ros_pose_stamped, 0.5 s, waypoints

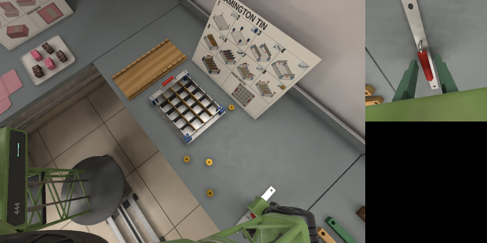R 949 -320 877, 1 0 -100, -42 91 0, 36. Base. Camera 781 -144 1556, 3 32 -95, 95 -30 -7
pose: {position: {x: 0.9489, y: -0.3200, z: 0.8773}, orientation: {x: -0.215, y: 0.977, z: -0.001, w: 0.003}}
gripper: {position: 0.0357}
base: {forward: 0.0000, left: 0.0000, turn_left: 0.000}

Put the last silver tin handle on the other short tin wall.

pose: {position: {x: 0.9489, y: -0.3200, z: 0.8772}, orientation: {x: -0.215, y: 0.977, z: -0.001, w: 0.003}}
gripper: {position: 0.0077}
